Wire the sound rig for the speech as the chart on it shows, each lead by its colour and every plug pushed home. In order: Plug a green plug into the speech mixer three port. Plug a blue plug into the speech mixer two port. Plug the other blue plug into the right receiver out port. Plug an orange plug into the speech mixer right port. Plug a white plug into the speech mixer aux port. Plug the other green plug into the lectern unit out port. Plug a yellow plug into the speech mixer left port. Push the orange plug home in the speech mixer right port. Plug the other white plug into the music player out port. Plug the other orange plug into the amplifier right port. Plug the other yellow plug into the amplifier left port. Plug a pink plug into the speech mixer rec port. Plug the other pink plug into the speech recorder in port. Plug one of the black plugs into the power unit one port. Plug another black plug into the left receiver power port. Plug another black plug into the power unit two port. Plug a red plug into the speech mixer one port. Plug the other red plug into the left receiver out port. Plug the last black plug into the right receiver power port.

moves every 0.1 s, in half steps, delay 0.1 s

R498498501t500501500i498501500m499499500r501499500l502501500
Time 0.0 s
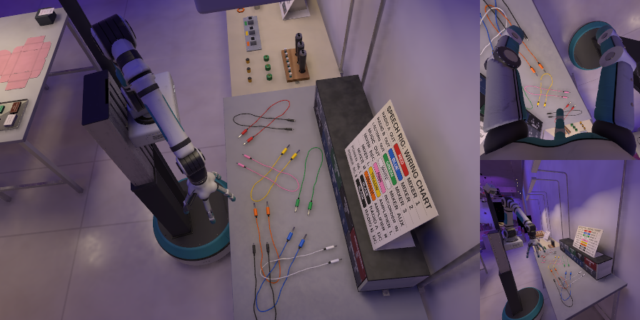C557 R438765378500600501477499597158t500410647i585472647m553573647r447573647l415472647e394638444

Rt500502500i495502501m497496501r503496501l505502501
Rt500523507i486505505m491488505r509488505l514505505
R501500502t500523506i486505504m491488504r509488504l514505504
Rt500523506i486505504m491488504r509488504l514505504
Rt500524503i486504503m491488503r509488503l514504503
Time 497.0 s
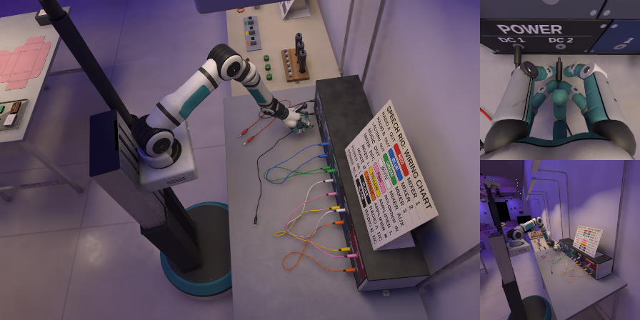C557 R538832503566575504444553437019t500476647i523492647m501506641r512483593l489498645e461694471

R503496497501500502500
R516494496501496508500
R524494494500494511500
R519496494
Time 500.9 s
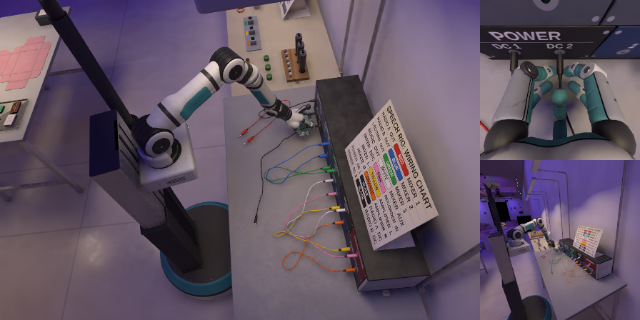C557 R542834503566575504443554437030t500475647i523492647m513518646r512483593l479494646e463697471

Rm497495500l506501500
Rm495493498l508502498
Rm495492497l509503497
Rm494491496l510503496
Rm494492496l509503496
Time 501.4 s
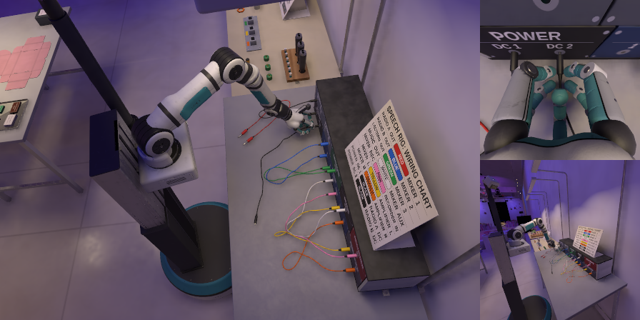C557 R542834503566575504443554437024t500475647i523492647m509512645r512483593l486496644e463697471

Rm494492496l509503496
Rm494492495l509503496
Rm494492495l509503495
hold
R499498498m493492494l510504494
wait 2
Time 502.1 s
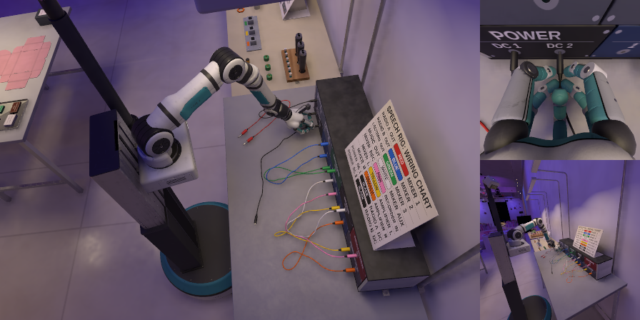C557 R542834503566575504443553437020t500476647i523492647m506506643r512483593l493496643e463697471

R506494500
R514490498
R519492499
R521494498m493491493
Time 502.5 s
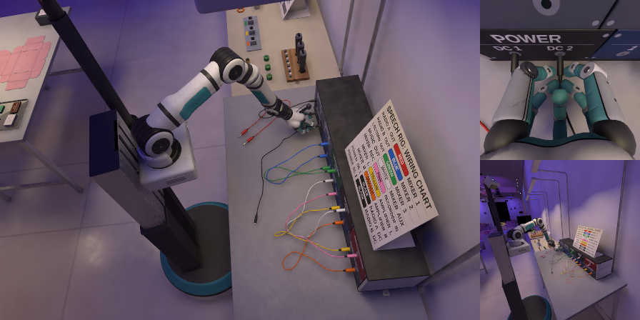C557 R543833503566575504443553437020t500476647i523492647m505507643r512483593l492498643e463697471

R522496500m493490492l512503492
R522496500l512502492
R521496498l512501492
R523496497
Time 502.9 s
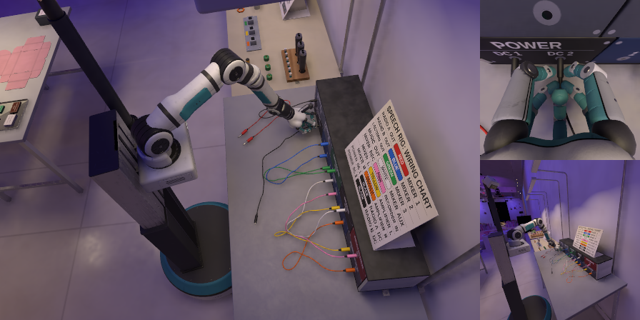C557 R545833503566575504443553437021t500476647i523492647m504509643r512483593l491499642e464698470

R521496498
R517496499
R506496498
R495496498
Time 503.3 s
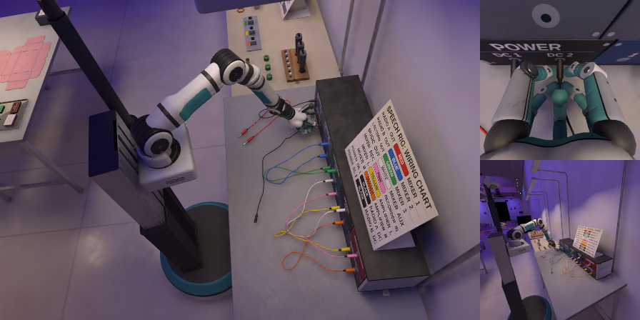C557 R545833503566575504443553437021t500476647i523492647m504509642r512483593l490499642e464698470

R495496498
hold
hold
Rm504506504l493498504
Rm505508505l491497505
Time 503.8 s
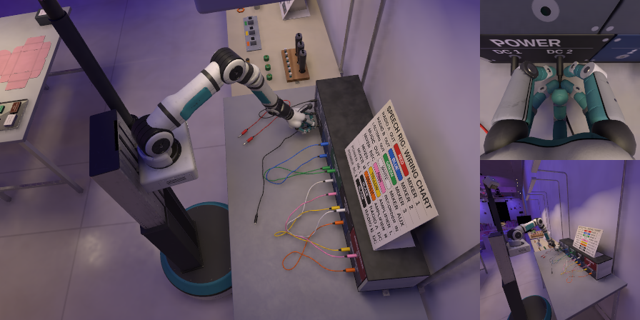C557 R544833503566575504443553437020t500476647i523492647m505507642r512483593l492497642e464697470

Rm505508504
hold
hold
hold
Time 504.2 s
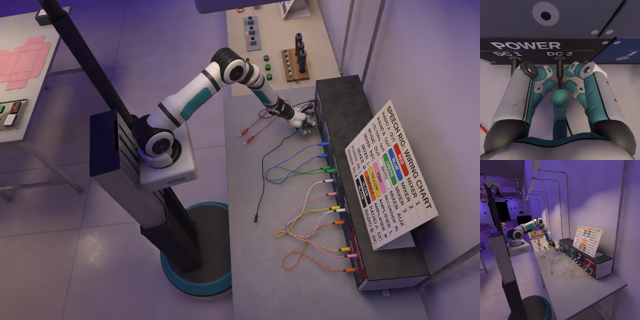C557 R544833503566575504443554437026t500476647i523492647m510515646r512483593l483494647e464697470

Rl499500500
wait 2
R497492497
R491484495
R482474494
R474466494
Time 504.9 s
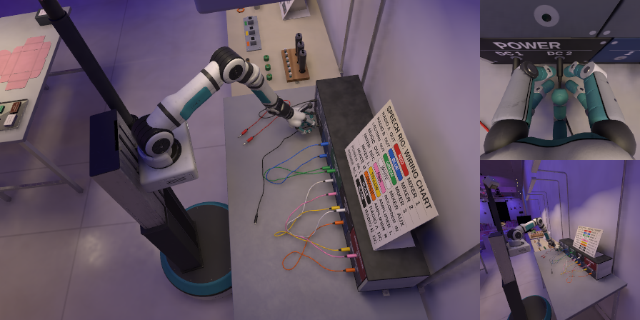C557 R544832503566575504444554437026t500476647i523492647m510515646r512483593l483494647e463695470

R464458496500502500500
R453454496500508500500
R447458498501522502500
R446468501500536504500
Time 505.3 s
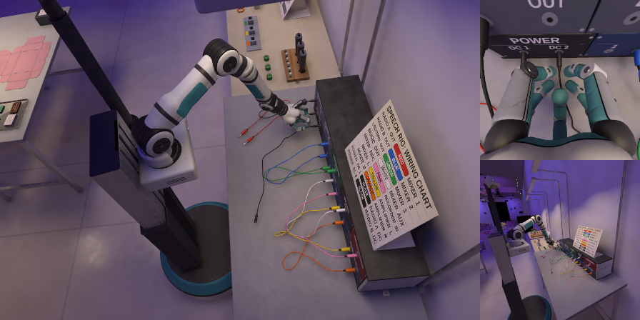C557 R536823502566575503442554439026t500476647i523492647m510515646r512483593l483494647e458686470

R453480502500544504500
R462488503500548506500
R465490504500554506500
R463492505500562506500
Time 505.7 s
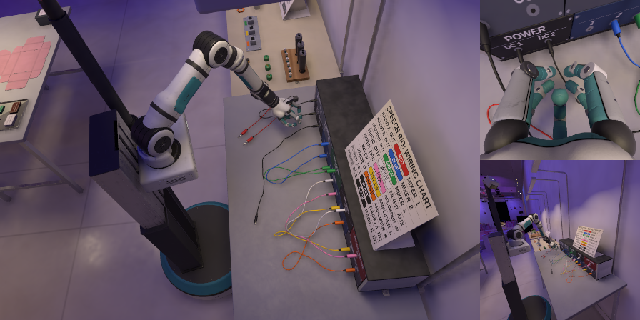C557 R525818503560577480422552464026t500476647i523492647m510515646r512483593l483494647e450683477

R458494504503564507500
R457496505505566507500
R457496505505566507500
R458496503505564507500
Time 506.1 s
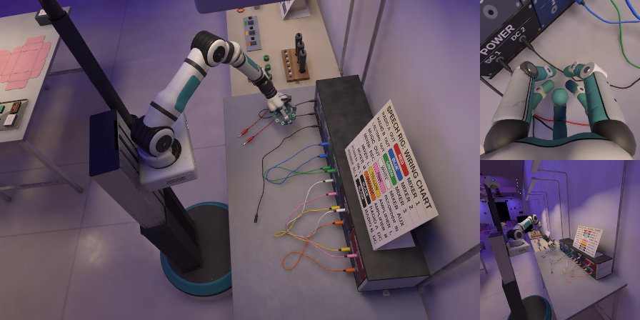C557 R516817503541580457413548507026t500476647i523492647m510515646r512483593l483494647e448688482

R460496502506564504500
R460496502506566504500
R460496502506566504500
R458498498507566501500
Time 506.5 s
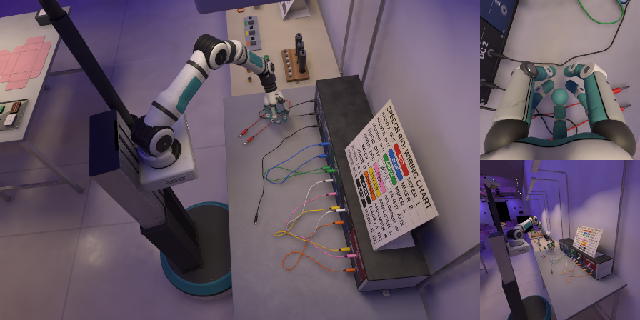C557 R506816504515584447425544550026t500476647i523492647m510515646r512483593l483494647e450692482

R458498498507566501500
R461498499507564501500
R461500501506564500500
R461500501508566499500
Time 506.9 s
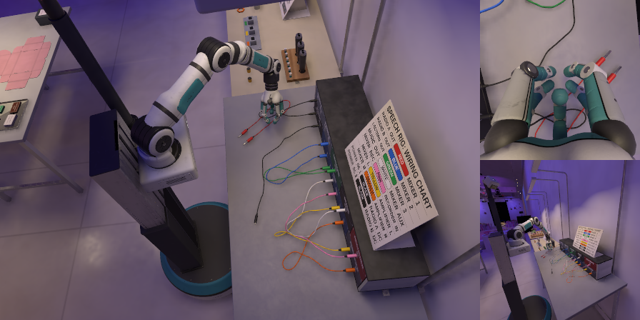C557 R497817504492586450453541578026t500476647i523492647m510515646r512483593l483494647e452693481

R456502499507564497500
R451502497506562498500
R453508496506550498500
R458518494504534498500
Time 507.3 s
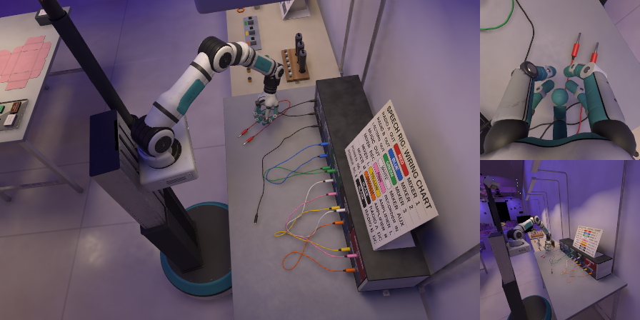C557 R487817505472588463497538592026t500476647i523492647m510515646r512483593l483494647e454690478

R466524491502520499500
R476526490
R488518492
R495506493
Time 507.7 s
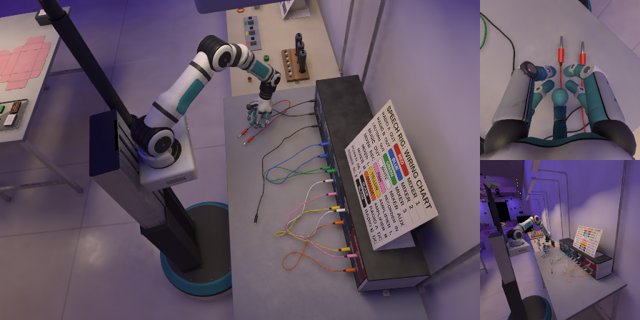C557 R479823504467589469513536592026t500476647i523492647m510515646r512483593l483494647e454689477

hold
hold
R498498496
R492506492496502506500
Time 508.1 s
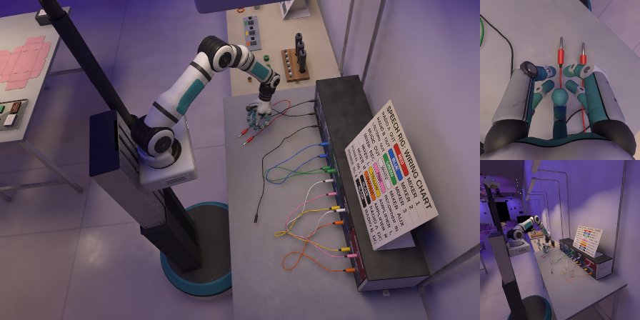C557 R479824503467589469513536592026t500476647i523492647m510515646r512483593l483494647e454689477

R483514485491502510500
R472532475490502513500
R463544468488502514500
R468546470488502512500
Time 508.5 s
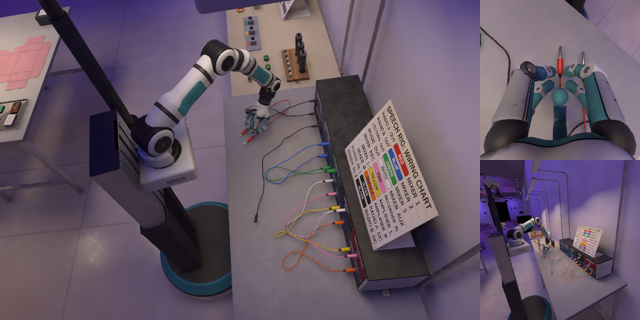C557 R473830499458583463511545589026t500476647i523492647m510515646r512483593l483494647e456697479

R480542482489500511500
R492534490490500513500
R496528495490502513500
R498520496494502507500
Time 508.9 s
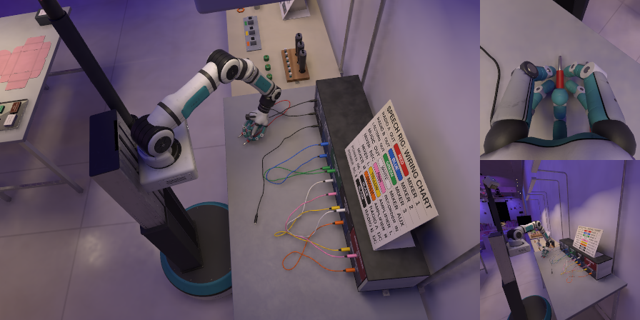C557 R470838496450575457507553585026t500476647i523492647m510515646r512483593l483494647e458710481

R498514496
R499508498
R498506496m499503501l498503501
R498506494m498505502l496505501
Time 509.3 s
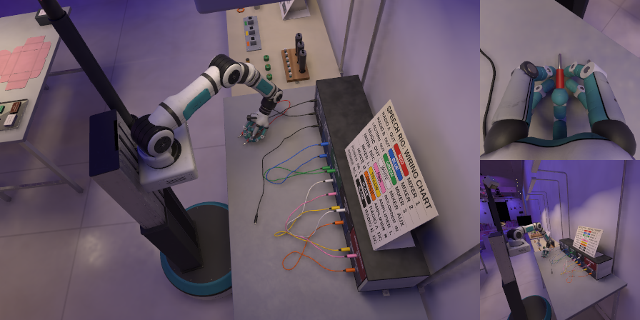C557 R471840497450575457507553584026t500476647i523492647m512512646r512483593l485492646e458712481

Rm496508503l494508502
Rm495510503l492508503
Rm496511503l490507503
Rm490499500l504509500
Rm488493493l511509493
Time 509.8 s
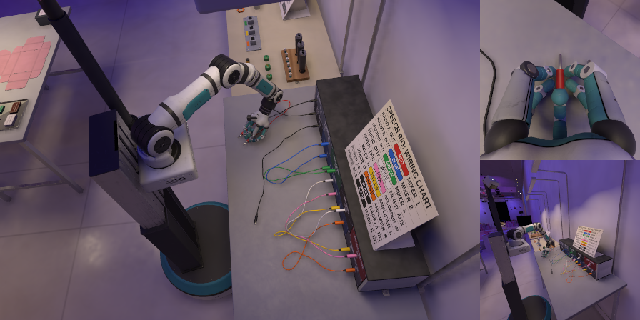C557 R471840496450575457507554584026t500476647i523492647m511513646r512483593l485493646e458712481

Rl510509493
Rm492498495l505507495
Rm492499497l503508497
Rm492500498l502508498
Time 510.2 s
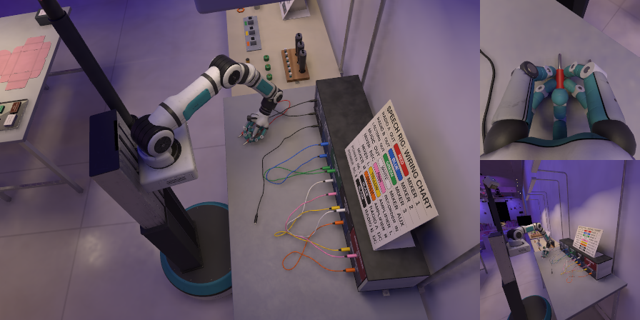C557 R471840496450575457507554584023t500476647i523492647m509509644r512483593l488494644e458713481

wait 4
R498500496
R498496496
R499494498
R499490498
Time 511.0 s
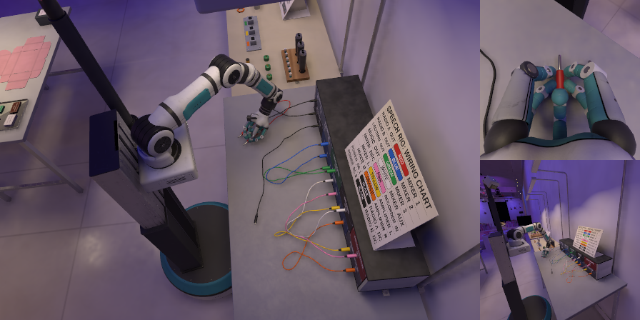C557 R471840496450575457507553584024t500476647i523492647m508512645r512483593l487496645e458712481

R499484498
R499478498m493495496l507505496
R499468498m493493495l509505495
R498458496500498500500m492493494l510506494
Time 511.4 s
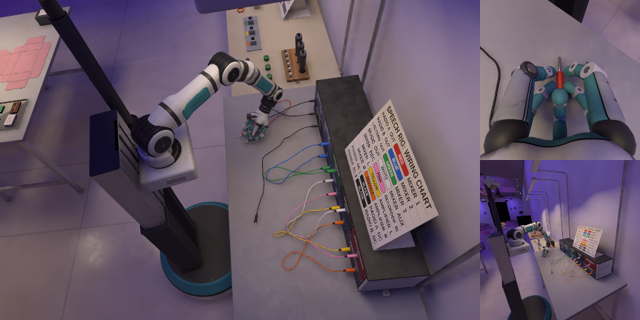C557 R471835496450575457507553584024t500476647i523492647m507514646r512483593l485498645e458708480

R504446494500490500500m491492493
R511440489498478501500l510506493
R522446484498464501500m490492493
R532458482500454500500
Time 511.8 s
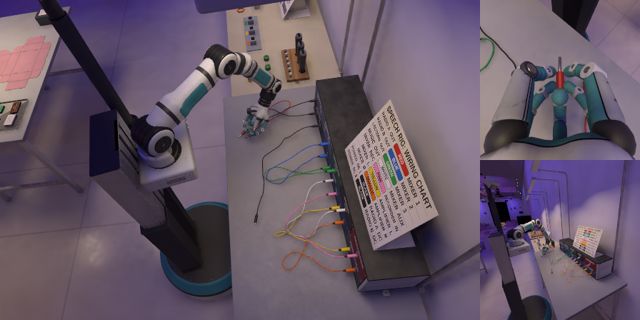C557 R474824494458575449493554584024t500476647i523492647m506513645r512483593l486498645e455698480

R535470481500450500500
R537480480500448500500
R536488478500446500500
R535492479499444498500
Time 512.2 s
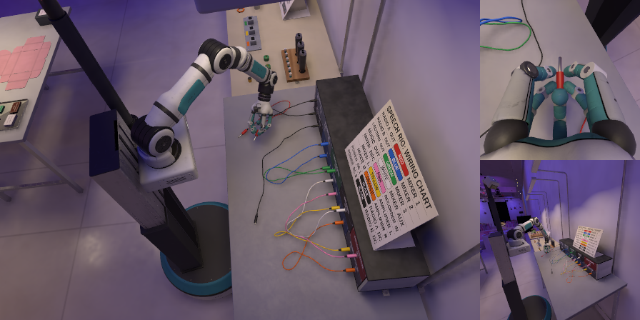C557 R482819490477575438465553577024t500476647i523492647m506514645r512483593l486498645e453695481

R534494477499444498500
R536496476500446500500
R538496476500446500500
R537496474499444498500
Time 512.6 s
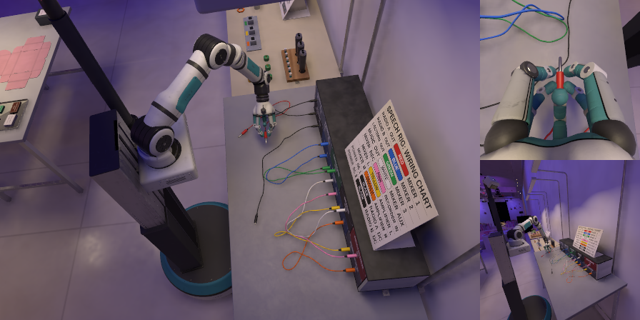C557 R491818486504575434436553556024t500476647i523492647m506514645r512483593l486498645e449690482

R535496475501444497500
R535496475501446497500
R536498476500446500500
R538498477500446500500
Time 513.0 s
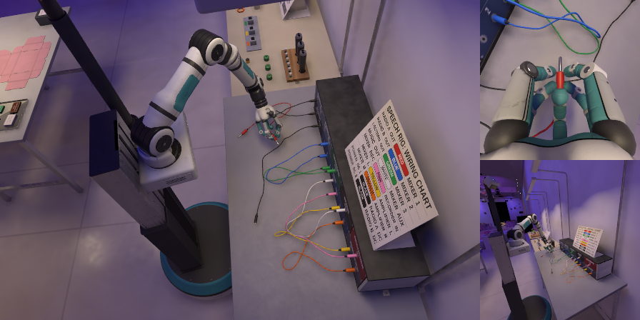C557 R501818481534575443418553521024t500476647i523492647m506514645r512483593l486498645e447682479

R538500477501446497500
R538502477501446497500
R538502477500446500500
R539502479500446500500
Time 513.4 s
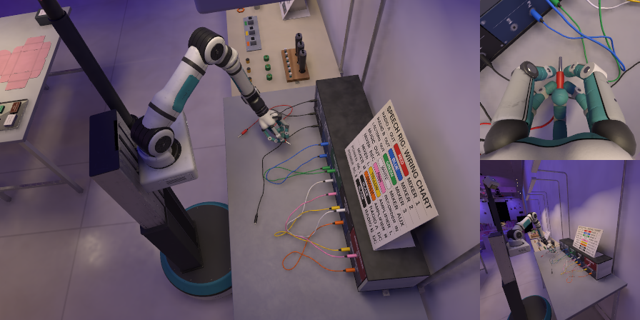C557 R510818477552575459416554490024t500476647i523492647m506514645r512483593l486498645e449678475

R537506480502448499500
R535510481502450499500
R539516484502450499500
R541522485502450499500
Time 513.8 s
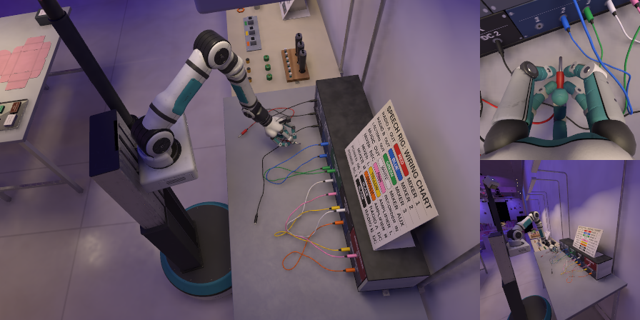C557 R520821474565575486428553455024t500476647i523492647m506514645r512483593l486498645e456677466

R547532489502456499500
R556542494502464499500
R558540499502478499500
R555530501502490499500
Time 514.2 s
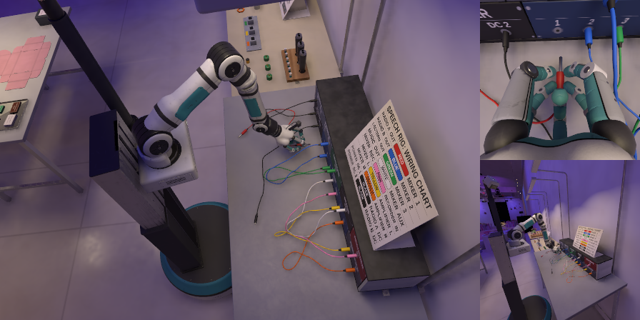C557 R532830474566575503443553437024t500476647i523492647m506514645r512483593l486498645e466685458

R545516503
R535506501
R521500498
R507498497
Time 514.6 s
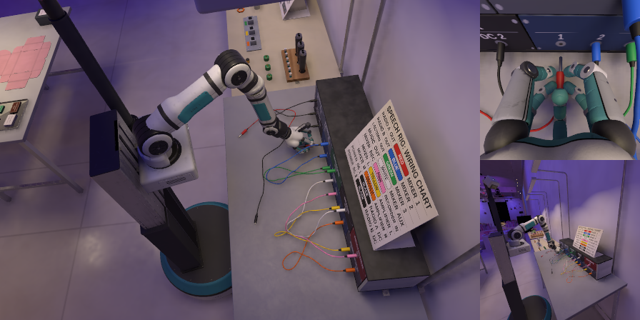C557 R540832475566575505444553437024t500476647i523492647m506514645r512483593l486498645e469689456

hold
R499498498
hold
R507496497500498500500
R516492498500496500500
R519492499500496500500
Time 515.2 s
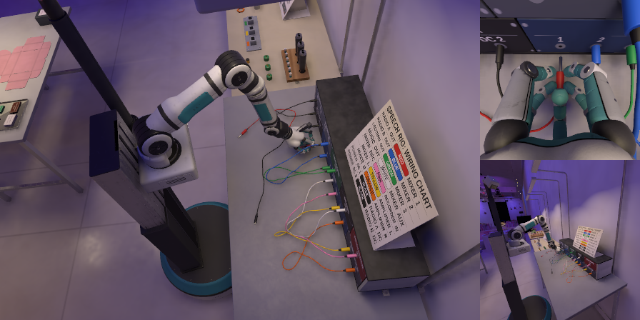C557 R541832475566575505444553436024t500476647i523492647m506514645r512483593l486498645e469689456

R514494498
R510498498
R508498499
R506498500
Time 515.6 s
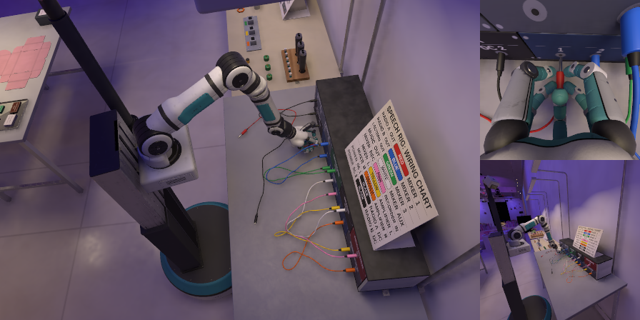C557 R545831475566575506445553435024t500476647i523492647m506514645r512483593l486498645e470690455

R506496498
R504498498
hold
hold
